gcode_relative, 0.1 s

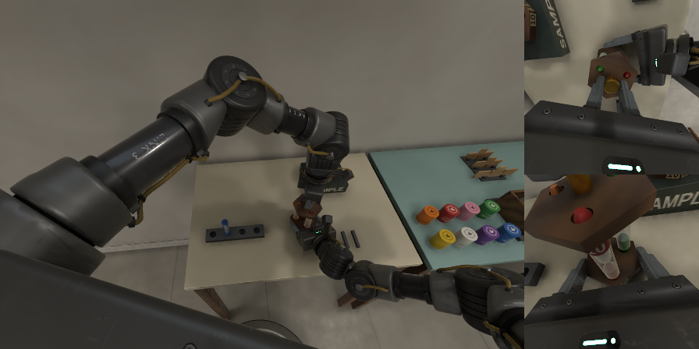R 528 -30 18, 74 45 -50, 52 -86 0, 83. L 535 -25 139, 0 0 -100, -100 -3 0, 25. Base. Head 15 51. Camera 123 19 754, 61 16 -78, 25 -97 0

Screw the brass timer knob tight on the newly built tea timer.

T1 G91 G1 X0.0 Y0.0 Z0.0 A0.0 B0.0 C0.0 S76.9
T2 G91 G1 X-0.1 Y0.3 Z0.0 A0.0 B0.2 C-12.0 S21.4
